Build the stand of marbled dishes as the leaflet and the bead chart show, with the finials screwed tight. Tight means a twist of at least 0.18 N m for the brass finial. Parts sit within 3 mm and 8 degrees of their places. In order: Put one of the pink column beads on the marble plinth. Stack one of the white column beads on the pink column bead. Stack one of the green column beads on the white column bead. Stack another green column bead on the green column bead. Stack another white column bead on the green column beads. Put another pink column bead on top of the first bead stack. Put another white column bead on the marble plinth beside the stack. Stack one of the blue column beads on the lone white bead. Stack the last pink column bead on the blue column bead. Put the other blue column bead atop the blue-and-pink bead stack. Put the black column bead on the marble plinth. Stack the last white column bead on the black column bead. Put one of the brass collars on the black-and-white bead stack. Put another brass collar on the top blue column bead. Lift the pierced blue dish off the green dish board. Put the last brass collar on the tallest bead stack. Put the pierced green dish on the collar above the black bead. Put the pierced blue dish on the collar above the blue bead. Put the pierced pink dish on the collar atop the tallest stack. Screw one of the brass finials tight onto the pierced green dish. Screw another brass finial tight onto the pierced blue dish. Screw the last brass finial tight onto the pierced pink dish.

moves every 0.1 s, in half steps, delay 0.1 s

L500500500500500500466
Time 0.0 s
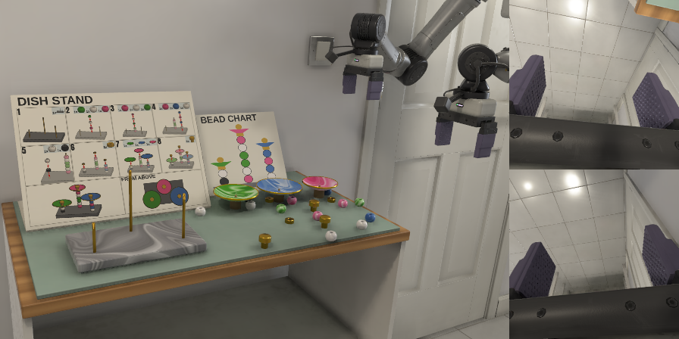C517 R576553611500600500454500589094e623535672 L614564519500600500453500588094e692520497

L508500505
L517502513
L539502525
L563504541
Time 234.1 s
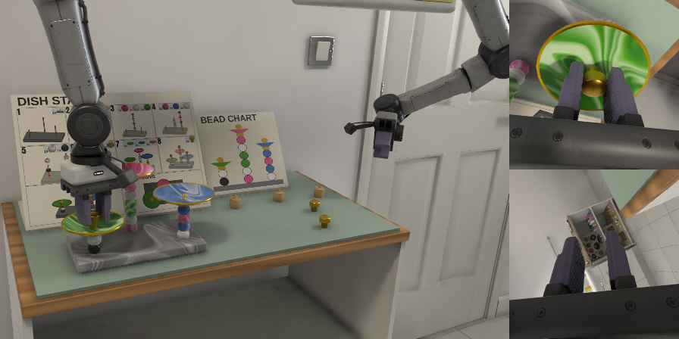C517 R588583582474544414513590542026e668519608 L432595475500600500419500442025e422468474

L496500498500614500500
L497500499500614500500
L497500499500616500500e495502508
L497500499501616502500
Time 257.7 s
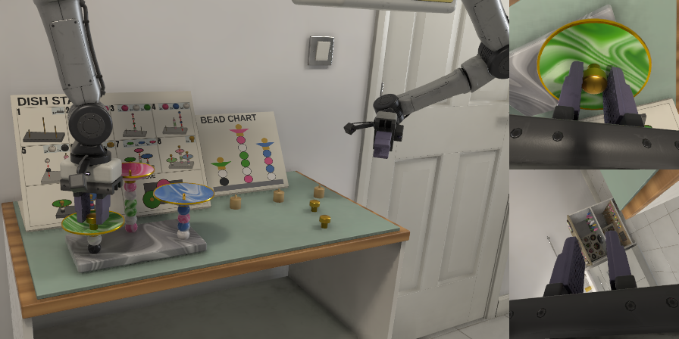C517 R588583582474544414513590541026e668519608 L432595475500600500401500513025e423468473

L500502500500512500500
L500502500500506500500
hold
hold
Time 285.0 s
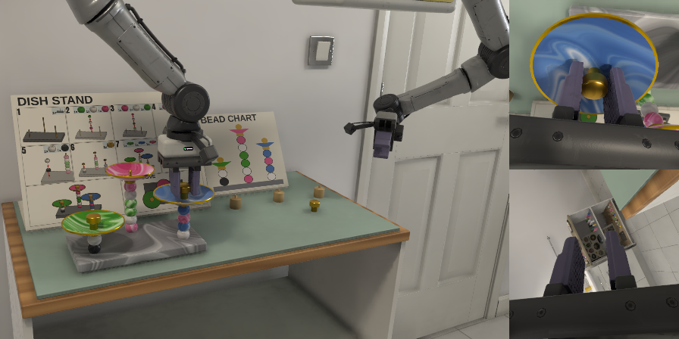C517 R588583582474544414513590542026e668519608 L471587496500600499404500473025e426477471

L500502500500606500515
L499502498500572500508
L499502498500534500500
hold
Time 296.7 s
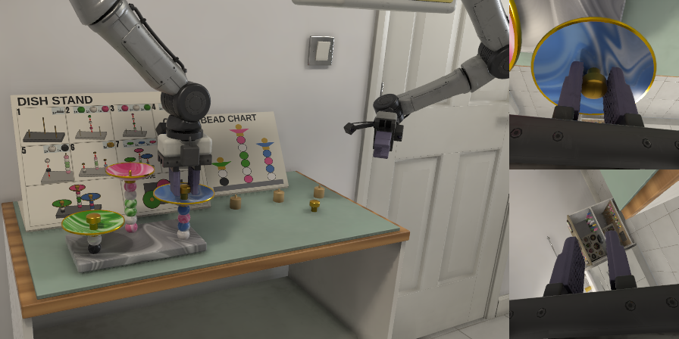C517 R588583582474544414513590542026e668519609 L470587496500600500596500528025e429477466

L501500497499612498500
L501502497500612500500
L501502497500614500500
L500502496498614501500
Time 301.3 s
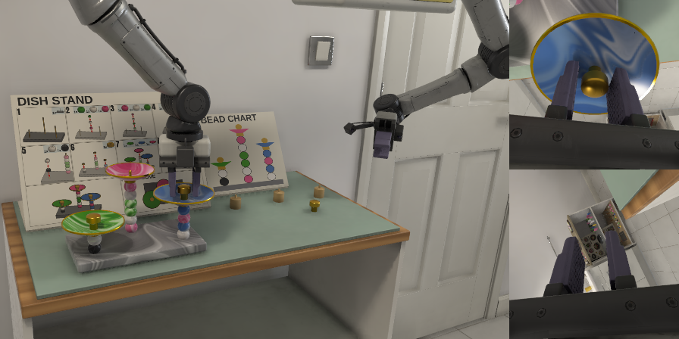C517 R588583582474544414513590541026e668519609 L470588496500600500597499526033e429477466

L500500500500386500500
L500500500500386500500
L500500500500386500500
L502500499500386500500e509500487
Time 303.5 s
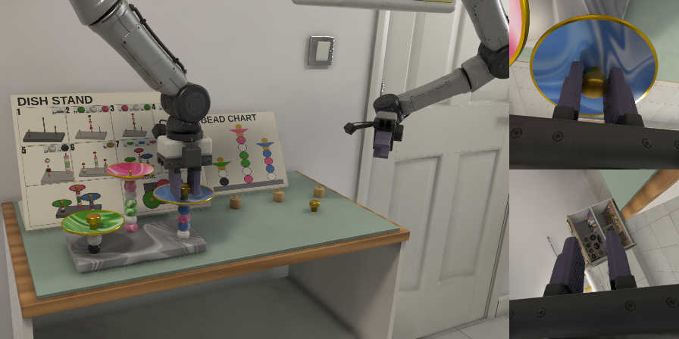C517 R588583582474544414513590542026e668519608 L470588496501600501593499537025e429477466

L500500496498606501500
L497500495498608501500
L497500495498608501500
L497500495500608500500
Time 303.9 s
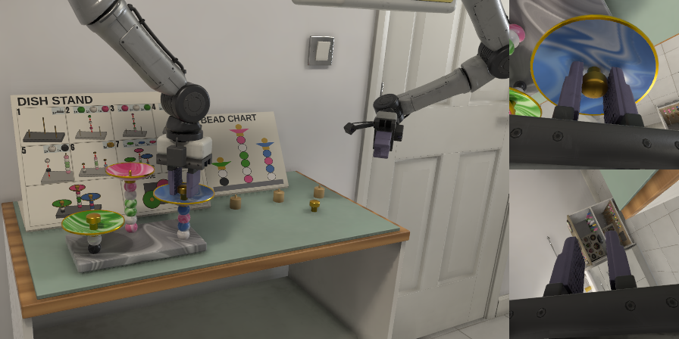C517 R588583582474544414513590542026e668519608 L470588496501600500593499463025e428477467

L497500495501606502500
L498500497499606503500
L498500497499608503500
L498500497498608501500
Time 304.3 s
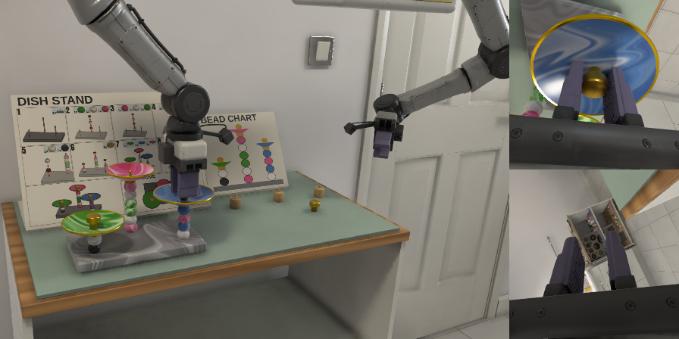C517 R588583582474544414513590542026e668519608 L471588496500600500541500409025e427477469

L498500497500608500500
L498500497500606500500
L498500497500606500500
L498500497501608502500
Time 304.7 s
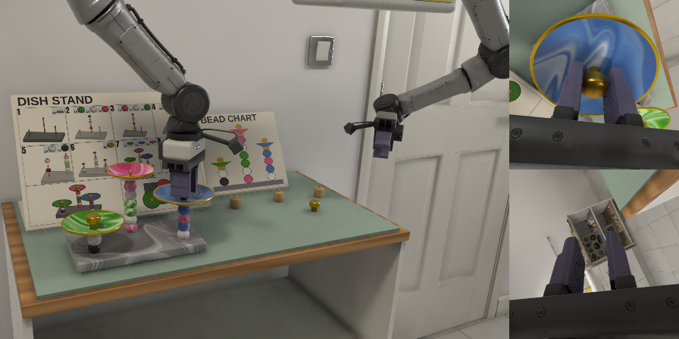C517 R588583582474544414513590542026e668519608 L471588496501600500467500406025e427477470

L498500497501608502500
L498500497500608500500
L499500498498608501500
L499498498498608501500
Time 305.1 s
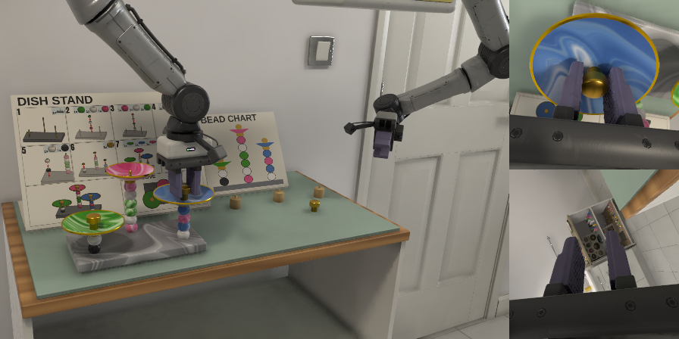C517 R588583582474544414513590542026e668519608 L471588496500600500411500455025e426477471

L499498498500602500500
L499498498500578500500
L500500500500476500500
hold
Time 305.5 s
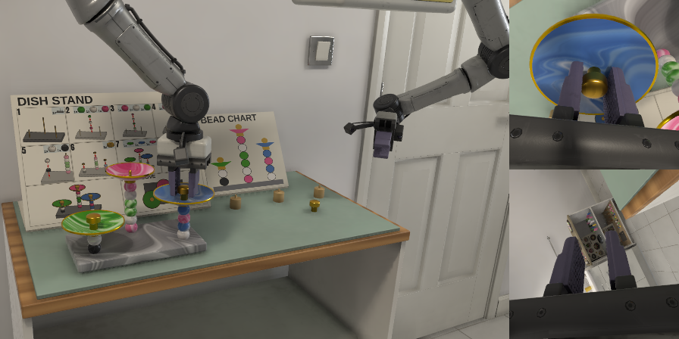C517 R588583582474544414513590542026e668519608 L471588496500600500401500512025e425477472

hold
hold
hold
L500500500500512500500
L500500500500522500500
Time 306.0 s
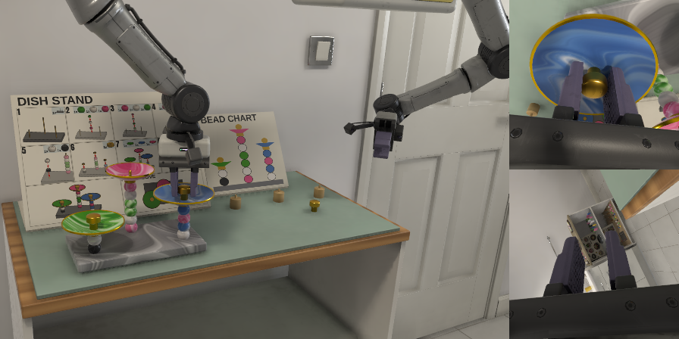C517 R588583582474544414513590541026e668519608 L471588496500600500401500490025e426478472

L500500500500528500500
L500500500500530500500
L500500500500530500500
L500500500500528500500
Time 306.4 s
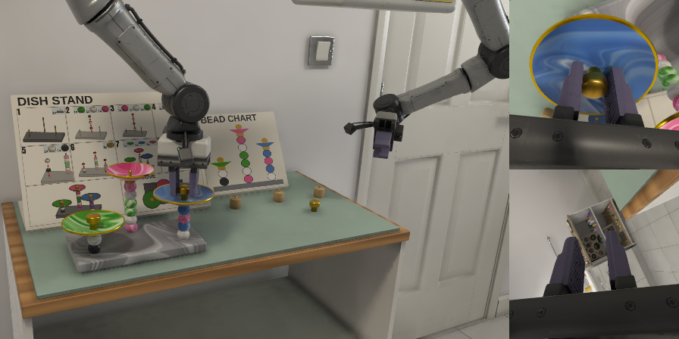C517 R588583582474544414513590541026e668519608 L471588496500600500400500507025e426478472

L500500500500528500500
L500500500500530500500
L500500500500530500500
L500500500500528500500
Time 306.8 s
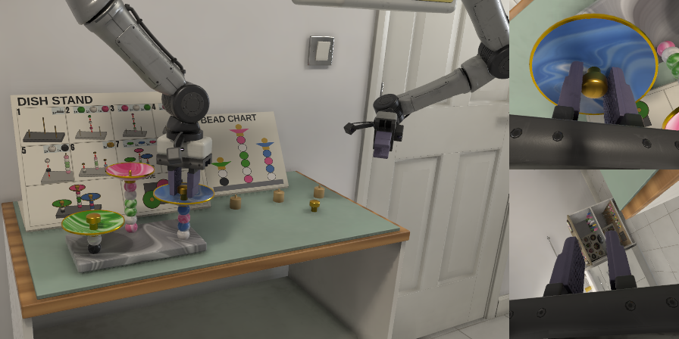C517 R588583582474544414513590541026e668519608 L471588496500600500404500526025e425478472

L501500502500518500500
L500500500
hold
hold
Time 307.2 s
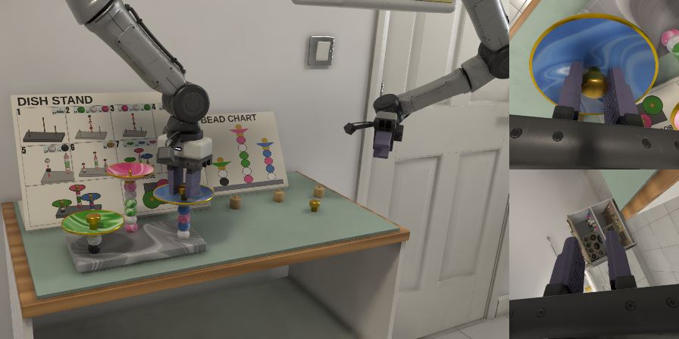C517 R588583582474544414513590541026e668519608 L471588496500600500408500539025e425478472

L500500500500500500515
L500500500500500500508
hold
hold
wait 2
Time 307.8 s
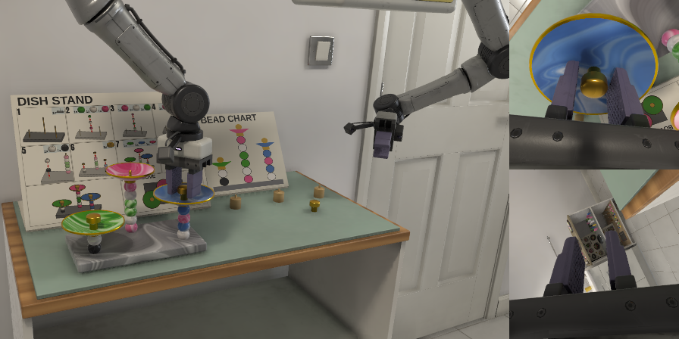C517 R588583582474544414513590541026e668519608 L471588496500600500408500539033e425478472

L500500500500482500500
L500500500500446500500
L500500500500420500500
L500500500498412501500
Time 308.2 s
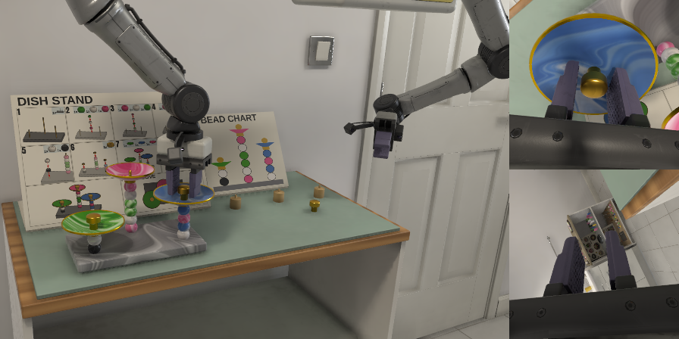C517 R588583582474544414513590541026e668519608 L471588496500600500401500515033e425478472

L499500498498410501500
L500500500500410500500
L500500500500428500467
L500500500500460500500
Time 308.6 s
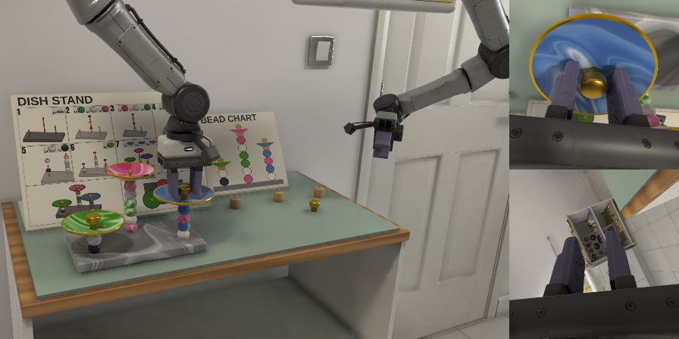C517 R588583582474544414513590541026e668519608 L471588496500600499412500453033e426478471

L500500500500484500500
hold
L500500500
hold
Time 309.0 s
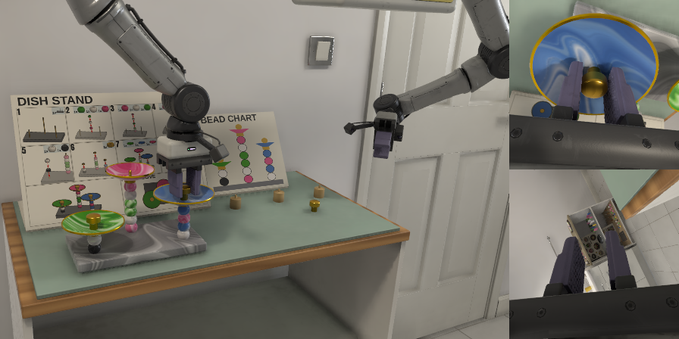C517 R588583582474544414513590542026e668519608 L471588496500600499418500443025e426478471

hold
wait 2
L500500500500512500500
L500500500500524500500
L500500500500528500500
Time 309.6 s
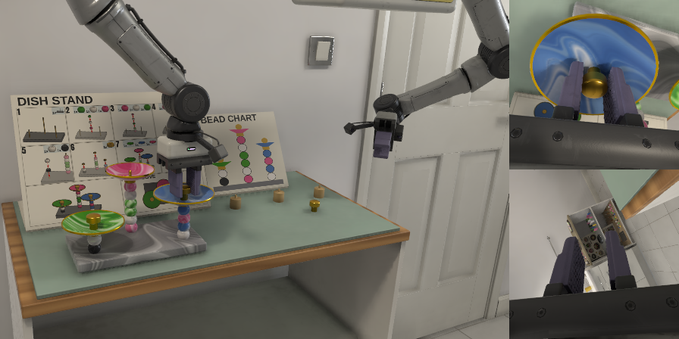C517 R588583582474544414513590541026e668519608 L471588496500600499415500447025e426478471

L500500500500528500500
L500500500500530500500
L500500500501530502500
L500500500501530502500
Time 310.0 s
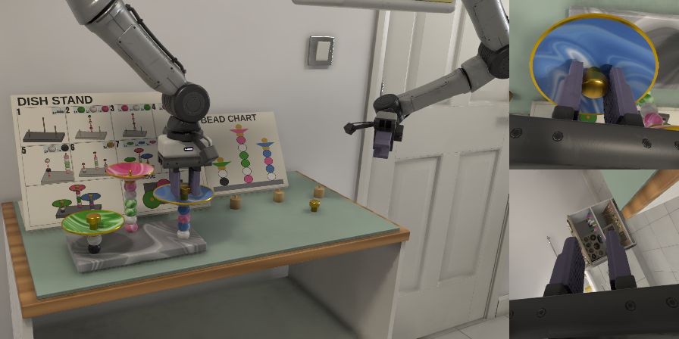C517 R588583582474544414513590541026e668519608 L471588496500600499406499465025e426478471

L502500499500530500500
L500500500499528498500
L500500500500526500500
L500500500500518500500
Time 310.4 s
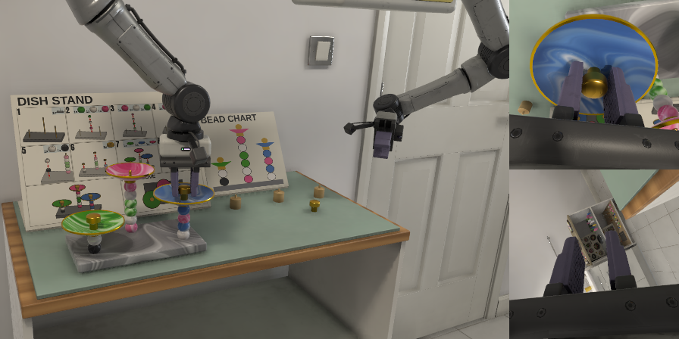C517 R588583582474544414513590541026e668519608 L471588496500600499401499484025e426478472

hold
hold
L500500500500502500515
hold
hold
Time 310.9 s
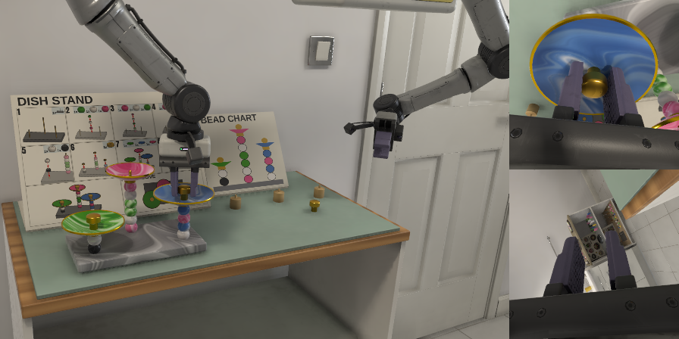C517 R588583582474544414513590541026e668519608 L471588496499600499401499490025e426478472

hold
hold
hold
L500500500500496500500
L500500500500484500500
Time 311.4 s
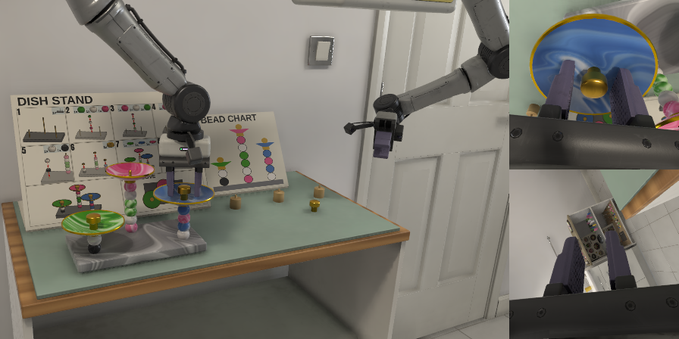C517 R588583582474544414513590541026e668519608 L471588496499600499400499490040e426478472

L500498500500466500500
L500498500500438500500
L500496500500410500500
L500496500500394500500
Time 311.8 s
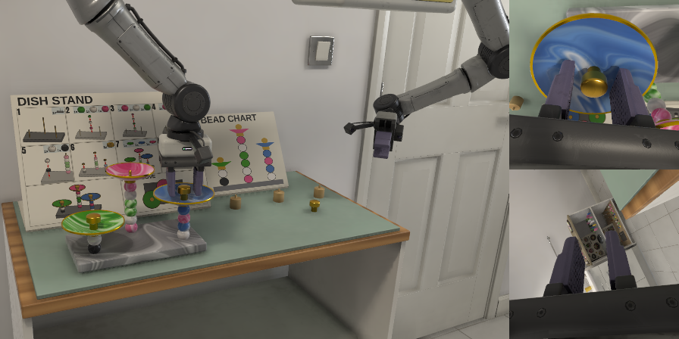C517 R588583582474544414513590541026e668519608 L471587496499600499406499466040e426478471

L500496500500390500500
L500496500501388502500
L500496500501388502500
L500496500500388500500
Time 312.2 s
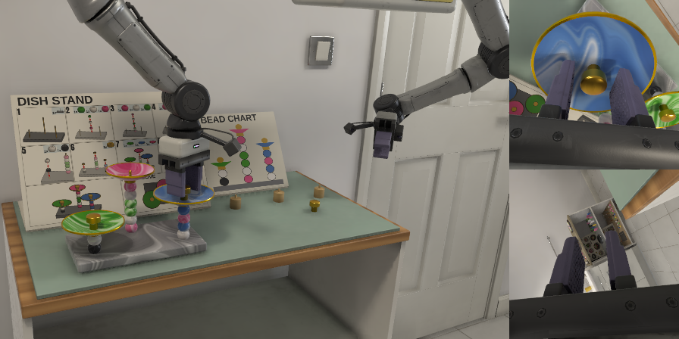C517 R588583582474544414513590541026e668519608 L471587496500600499457499410040e426477470

L500496500500386500500
L500496500500386500500
L502496499500388500500
L500496500500388500500
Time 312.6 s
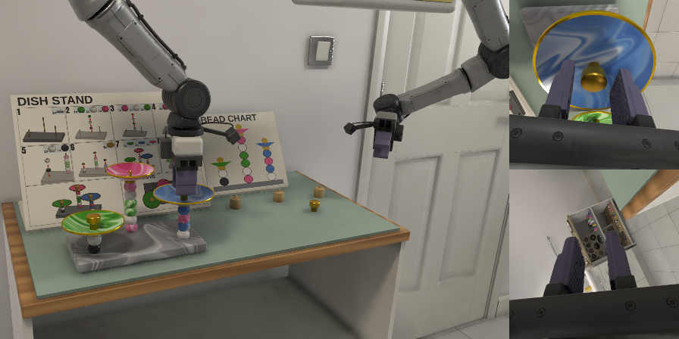C517 R588583582474544414513590541026e668519608 L471586496500600499536499407040e427476469

L500496500500386500500
L500498500500390500500
L500498500500398500500
L500498500500422500500
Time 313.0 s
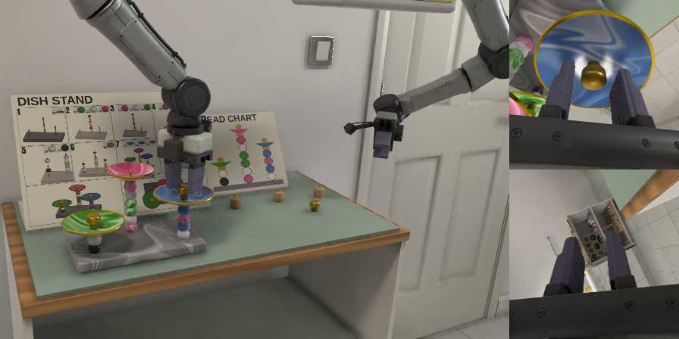C517 R588583582474544414513590541026e668519608 L471585496501600500592499462040e427475468

L500496500500448500500
L502486503500474500500
L507474507500490500505
L521454518500494500500
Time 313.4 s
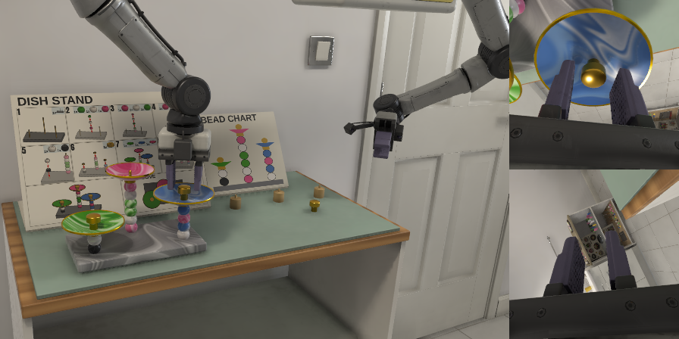C517 R588583582474544414513590541026e668519608 L471584496501600500600499503040e427474468

L538444530500492500500
L560464547500488500500
L575498559500486500497
L585524567500486500500
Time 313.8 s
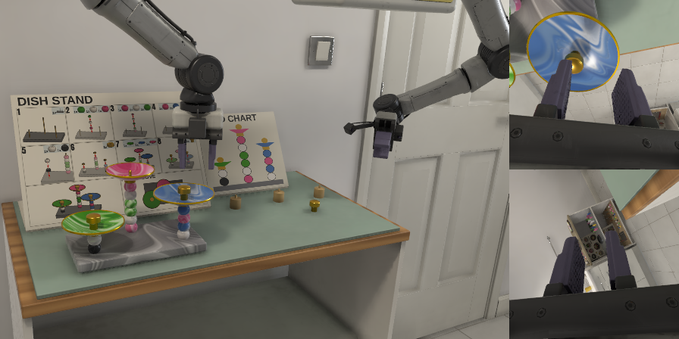C517 R587583582473543414513590541026e668519608 L478574502500600500600500509045e427474468

L583534568500486500500
L583538568500486500500
L584540566500486500500e587626507
L583538568500486500500
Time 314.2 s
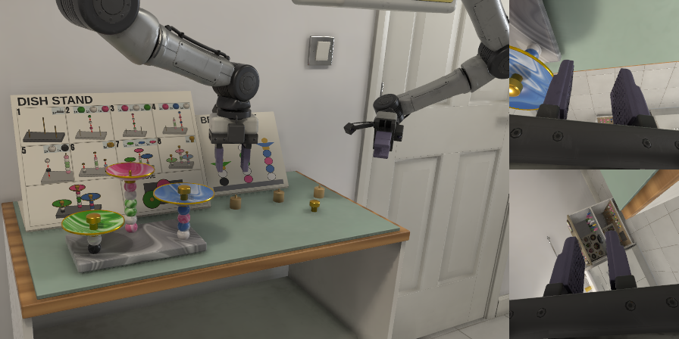C517 R588583582474544414513590542026e668519609 L495581516501600500598499519042e443501463

L581538569501486502500
L582536567500486500500
L582536567500486500500
L579536569502486499500
